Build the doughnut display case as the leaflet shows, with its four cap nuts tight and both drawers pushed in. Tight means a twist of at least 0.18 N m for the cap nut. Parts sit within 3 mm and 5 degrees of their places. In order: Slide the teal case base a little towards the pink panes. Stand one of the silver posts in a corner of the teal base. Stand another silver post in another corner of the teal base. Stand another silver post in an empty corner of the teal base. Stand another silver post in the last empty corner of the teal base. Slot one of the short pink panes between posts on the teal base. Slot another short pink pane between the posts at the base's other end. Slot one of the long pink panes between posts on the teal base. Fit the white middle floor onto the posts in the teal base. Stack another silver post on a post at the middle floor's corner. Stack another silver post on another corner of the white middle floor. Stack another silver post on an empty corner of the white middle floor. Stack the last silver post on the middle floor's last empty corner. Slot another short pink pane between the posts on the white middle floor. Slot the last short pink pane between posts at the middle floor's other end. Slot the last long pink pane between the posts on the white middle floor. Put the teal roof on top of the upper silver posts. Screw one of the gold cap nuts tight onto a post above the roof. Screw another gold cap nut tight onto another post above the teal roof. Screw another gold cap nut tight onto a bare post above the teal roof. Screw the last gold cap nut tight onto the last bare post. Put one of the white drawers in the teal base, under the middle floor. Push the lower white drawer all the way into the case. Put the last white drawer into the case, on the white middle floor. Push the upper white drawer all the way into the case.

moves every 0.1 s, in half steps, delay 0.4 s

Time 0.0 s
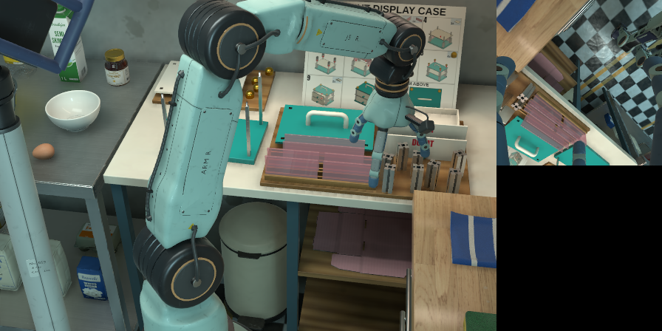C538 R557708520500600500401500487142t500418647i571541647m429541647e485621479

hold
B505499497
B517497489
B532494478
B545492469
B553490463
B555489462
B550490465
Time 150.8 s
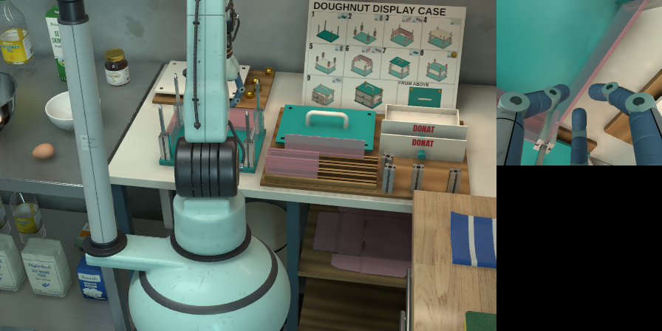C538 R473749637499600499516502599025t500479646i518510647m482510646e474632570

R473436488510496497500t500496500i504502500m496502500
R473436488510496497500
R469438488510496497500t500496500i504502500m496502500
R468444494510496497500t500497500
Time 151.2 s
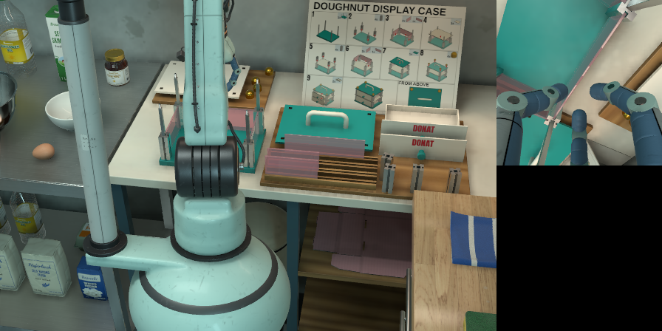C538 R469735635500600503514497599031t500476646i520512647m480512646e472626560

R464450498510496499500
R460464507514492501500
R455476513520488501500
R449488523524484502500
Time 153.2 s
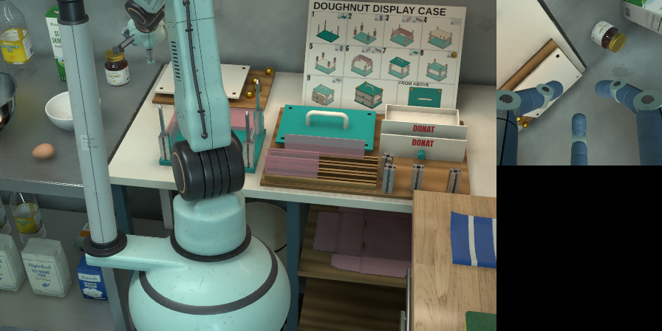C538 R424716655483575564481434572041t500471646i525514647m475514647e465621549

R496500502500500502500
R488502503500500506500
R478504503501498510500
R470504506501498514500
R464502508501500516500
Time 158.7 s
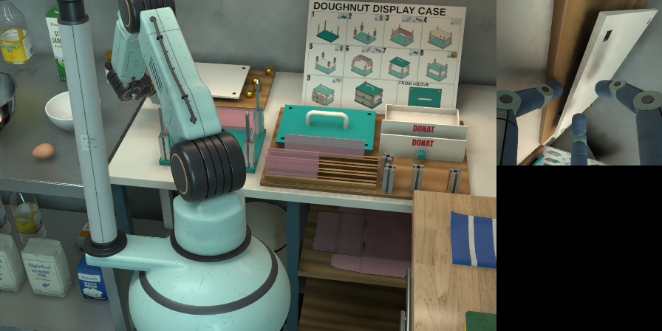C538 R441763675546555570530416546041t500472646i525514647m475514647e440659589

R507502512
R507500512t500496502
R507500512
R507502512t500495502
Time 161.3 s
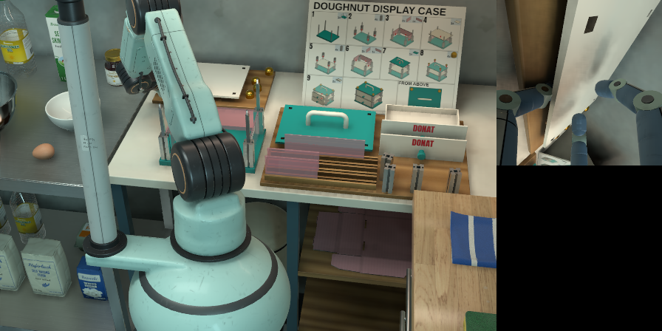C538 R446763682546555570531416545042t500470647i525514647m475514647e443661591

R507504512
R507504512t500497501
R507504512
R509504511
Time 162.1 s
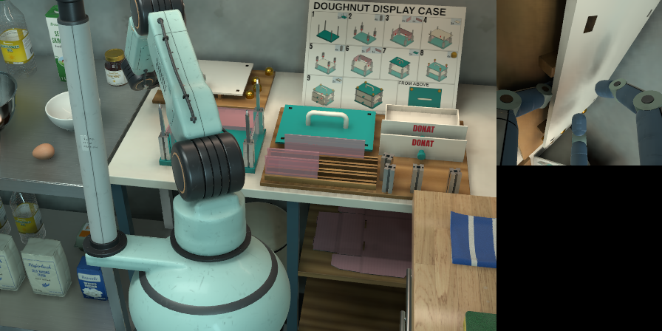C538 R449763686546555570531416545042t500471647i525514647m475514647e445662593

hold
hold
hold
R500500502500500496500
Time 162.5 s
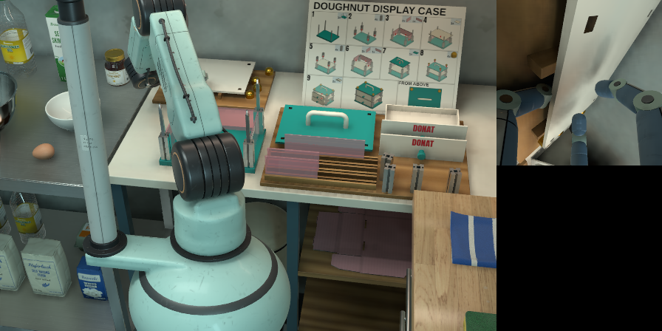C538 R450763688546555570531417545042t500471646i525514647m475514647e445663593

R500498500502498494500t500499501i498499499m501499500
R498496500502498494500t500504499i493496498m506497498
R498492500503498492500t500509497i489494496m510494496
R498488500503498492500t500514495i484491493m515491493
R498488498503496492500t500510496i489494495m510494495
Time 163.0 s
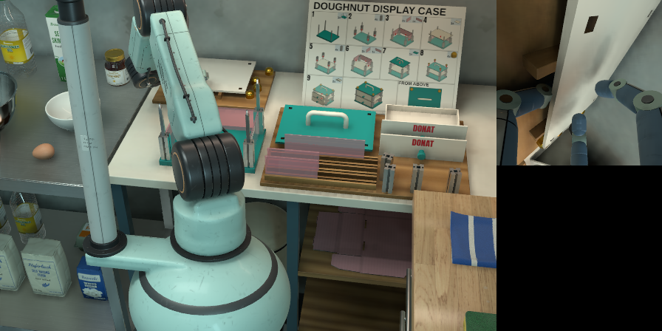C538 R450763689547554570530416546042t500470647i525514647m475514647e445663593

R496486500503496490500t500497502i508505504m493504504
R496486500503496490500i508505505m492505505
R496486500503496492500t500494504i510506505m492505505
R498486500505496492500t500499501i501501501m498501501
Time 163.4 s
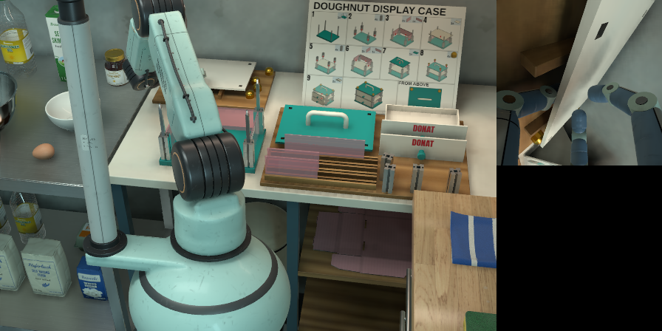C538 R450761689548550572524414544016t500480644i512507642m487507642e444663593

R498486500505498492500t500505498i495497498m504498498
R498488500503496492500t500504499i499500500m501500500
R498488502504496494500t500507498i496498499m504498499
R498488502504496494500t500509497i493496497m508495497
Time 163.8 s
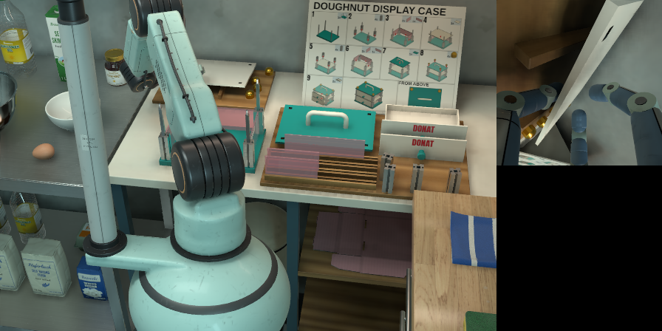C538 R449758689549545574517411543032t500473648i520511646m480511646e443663593

R500492502t500513494i487492493m514492493
R500494500502498498500t500499501i505502502m496502502
Ri509505504
Rt500493504
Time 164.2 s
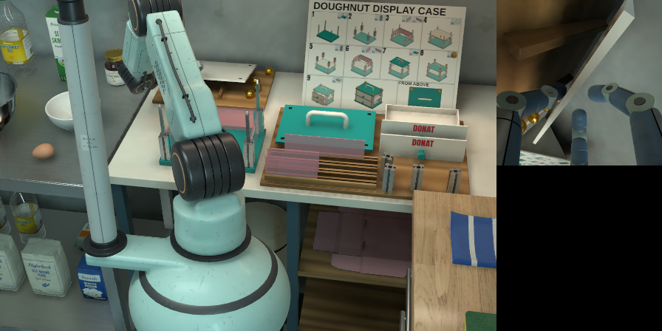C538 R449755689550540577511409540024t500477646i516510645m483510645e443663592

Rt500497501
hold
hold
R502500502t500501499
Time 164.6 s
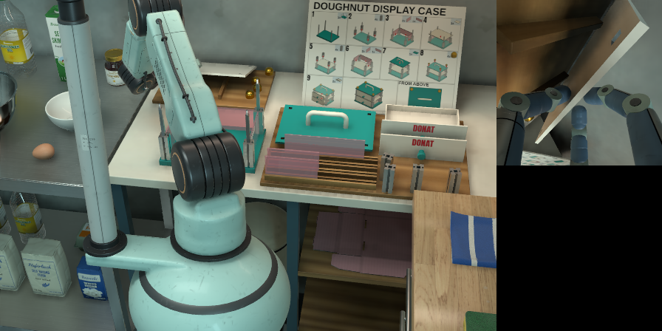C538 R449754689549538578509409539024t500478647i517510646m483509646e443662592

R502502504t500502499
R505502508t500503499
R507502510
R507504510t500503499
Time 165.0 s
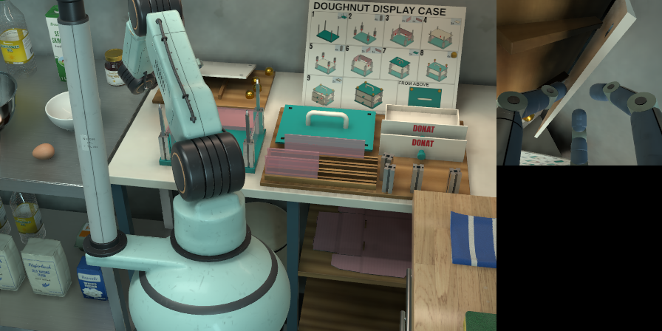C538 R449754689549538578509408539029t500475648i519511646m481511646e443662592

R507504508
R507504510
R507502510
R507504510
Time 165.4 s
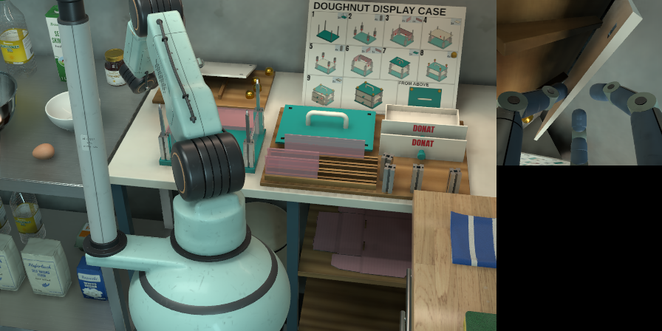C538 R450755691549538578509409539028t500477647i519511646m481511646e444663593

R507504510
R507504510
R505502510t500501500
R505502510
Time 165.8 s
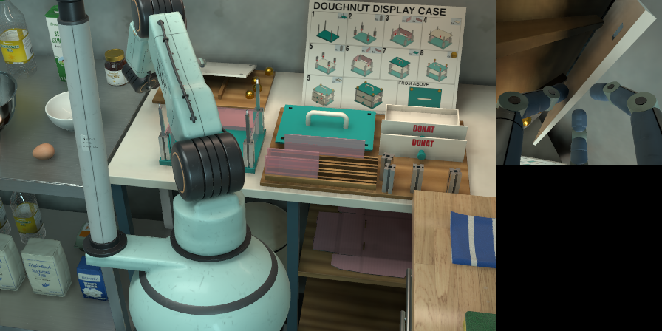C538 R451755693549538578509408539028t500478646i519511646m481511646e444665594

R505502510
R507502510t500501500
R507504510
R507504510
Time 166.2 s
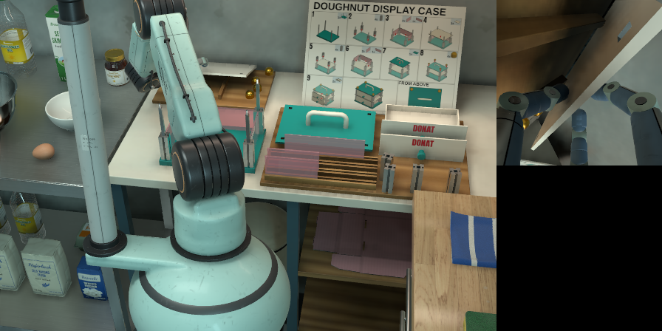C538 R452756695549538578509409539027t500478646i519511646m481511646e445666595

R507502510
R507502508
R507504508
R507504510
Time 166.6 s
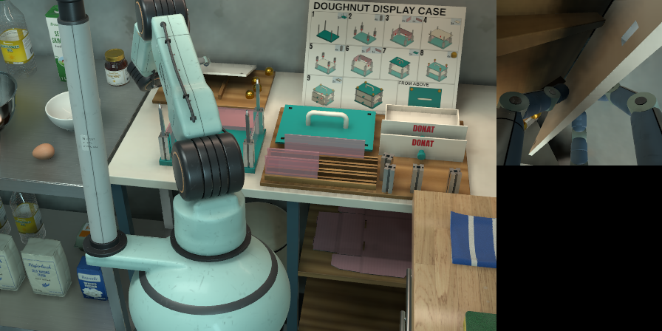C538 R454757697549538578509409539027t500479647i519511646m481511646e446667596

R505502510
R505502510t500500501
R505502508t500499500
R505502508
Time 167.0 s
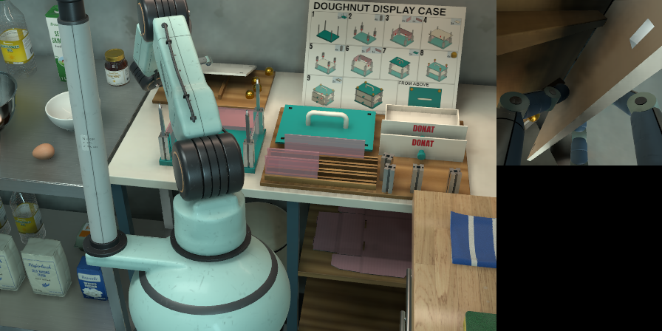C538 R455758699549538578509409539027t500479647i519511646m481511646e447669597

Rt500500499
hold
Rt500501500
hold
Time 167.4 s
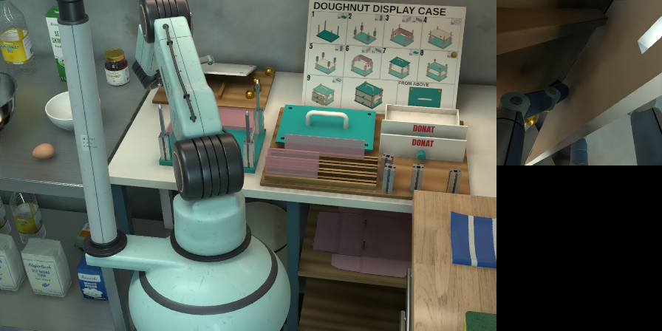C538 R456758701549538578509409539028t500478647i519511646m481511646e447670598

Ri497498500m503498500
R500502500t500507497i491495496m509495496
R500506498t500517492i480488488m520489488
R500508498t500524487i473484480m527485480
R500506498t500525484i473485477m527485477
Rt500523485
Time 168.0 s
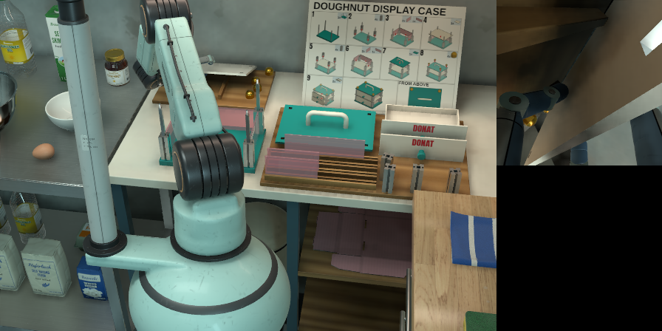C538 R456758701549538578509409539022t500479646i516509646m484509646e447670598

Rt500524485i476486479m524485480
hold
Ri475485478m524485479
Rt500525484
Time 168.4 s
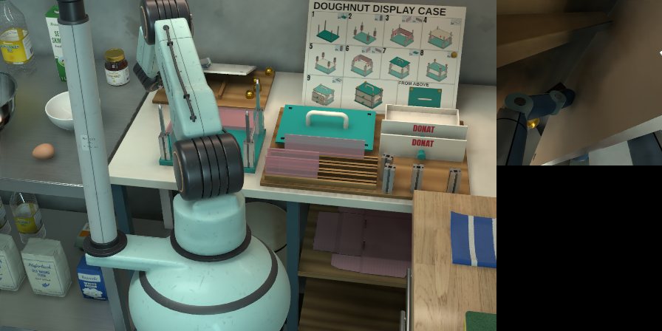C538 R456760701549538578509408539001t500487643i506504640m495504639e447671598

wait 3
Rm524484478
hold
hold
R498492496
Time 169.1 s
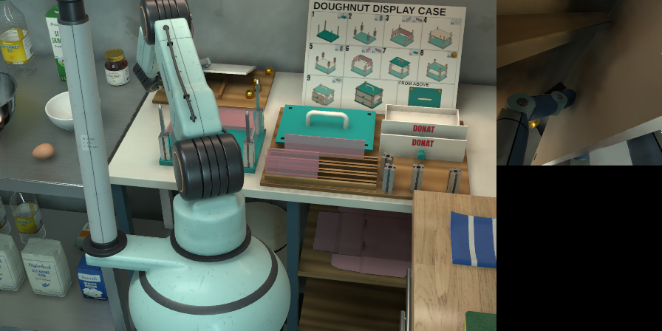C538 R456760701549538578509408539001t500488643i506504641m496504640e447671598

R496484494
R495474490
R495468488
R493462486
R493462484
R493462484
R495464486
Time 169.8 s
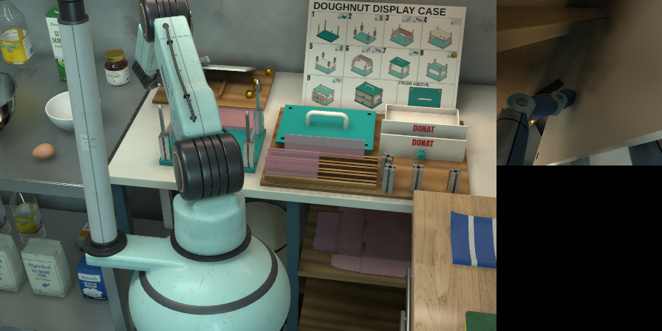C538 R456756699549539578509409540001t500488643i506504641m496504640e447666596

R495464488
R495464488
R495468486
R495472488
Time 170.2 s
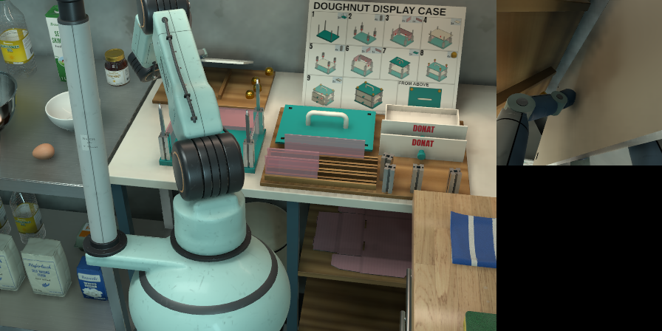C538 R454748696549539578509409540001t500488643i506504641m496504640e447660592

R495478492
R496484494
hold
hold
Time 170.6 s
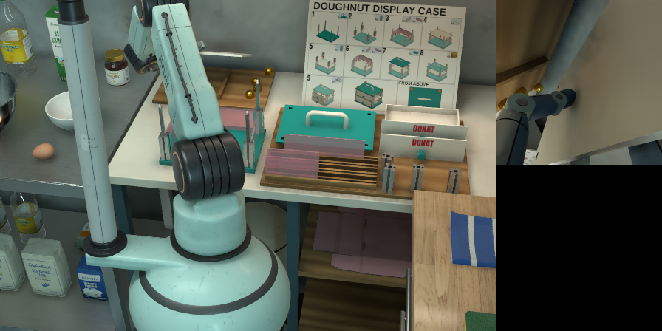C538 R453741693549539578509409540001t500488643i506504641m496504640e448654588

hold
R502488494502500498500
R503476486506500498500
R502462476510500497500
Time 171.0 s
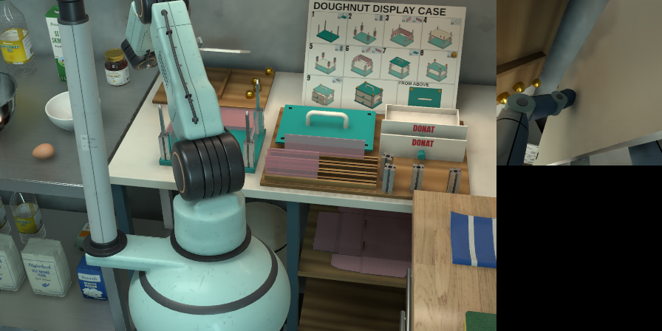C538 R452738692549539578509409540001t500488643i506504641m496504640e448653587

R504454472512502497500
R504448470512502497500
R504448468512500497500
R506450468512500497500
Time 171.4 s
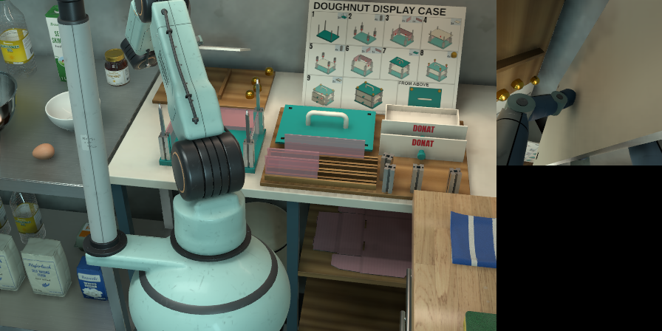C538 R453735690550536579508408537001t500488643i506504641m496504640e448650585

R506452468512500497500
R508458463514502497500
R511466461514502497500
R513472457516500497500
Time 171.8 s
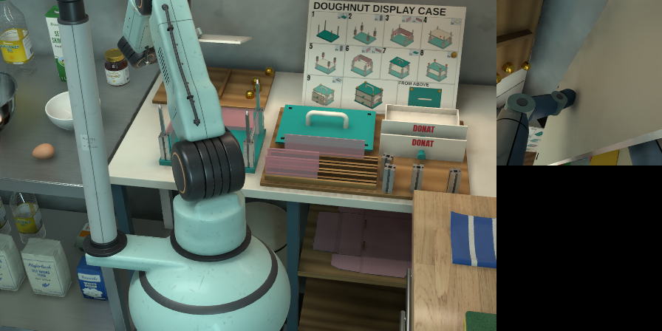C538 R454724684550529582507405529001t500488643i506504641m496504640e450642578

R515476453518500495500
R517480451520500495500
R519484453520502495500
R521484453520502497500
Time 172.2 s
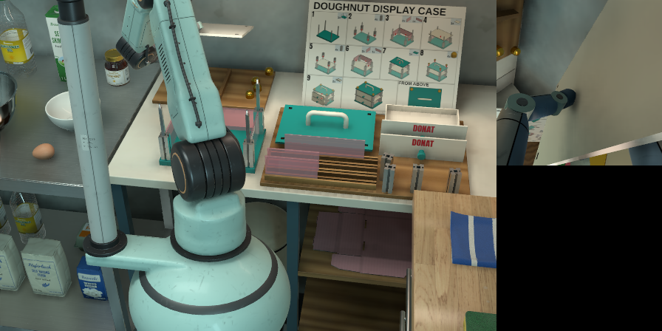C538 R456716676551520584505402520001t500488643i506504641m496504640e452637573

R521484453520502497500
R517486457518500495500
R514488463516500495500
R510490471512502497500
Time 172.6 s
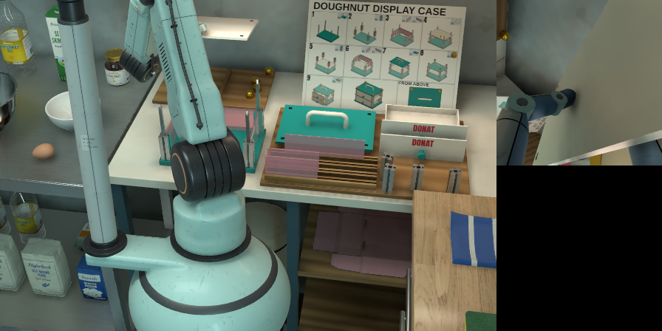C538 R460711665551507586502400507001t500488643i506504641m496504640e452634570

R507492480508502499500
R503496490
R502498498
hold
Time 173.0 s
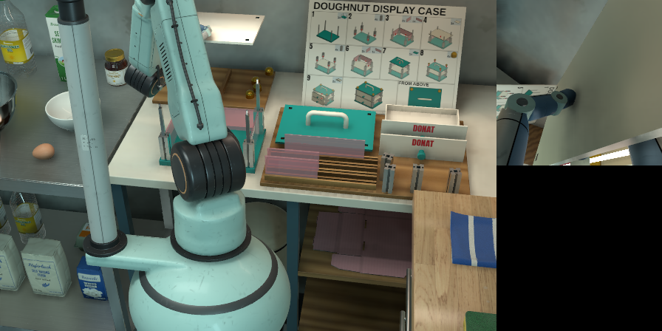C538 R463708656551495586500400495000t500488643i506504641m496504640e453634569

R500500500502500498500
hold
hold
B499500500
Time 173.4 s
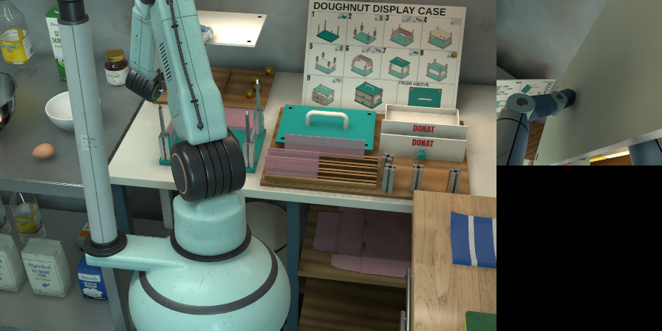C538 R464707655552493585500400493000t500488643i506504641m496504640e453633569

B490500500
R500498500 B475500500
B461500500
B453500500
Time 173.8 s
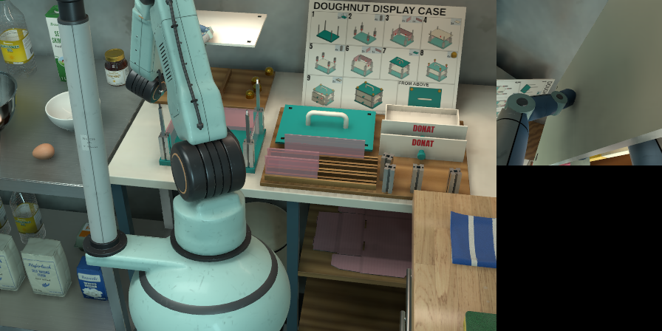C538 R464707654551493585499400492000t500488643i506504641m496504640e453634569

B453500500
B462500500
B478500501
hold
